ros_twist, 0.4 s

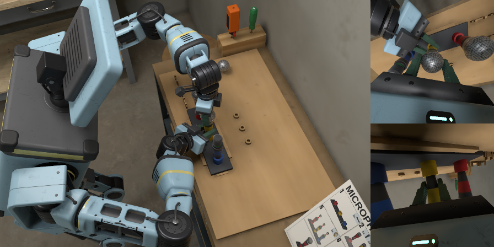R 521 46 77, 67 57 -46, -65 76 -2, 27. L 522 47 161, 1 -1 -100, 36 93 0, 50. Base. Camera 430 -739 1291, 1 56 -83, 99 -11 -6

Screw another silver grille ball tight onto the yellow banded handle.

right_twist: {linear: {x: 0.000, y: 0.000, z: 0.000}, angular: {x: 0.00, y: 0.00, z: 0.00}}
right_gripper: {position: 0.017}
left_twist: {linear: {x: 0.000, y: 0.000, z: 0.000}, angular: {x: 0.01, y: 0.00, z: -1.32}}
left_gripper: {position: 0.064}
cmd_vel: {linear: {x: 0.000, y: 0.000}, angular: {z: 0.000}}
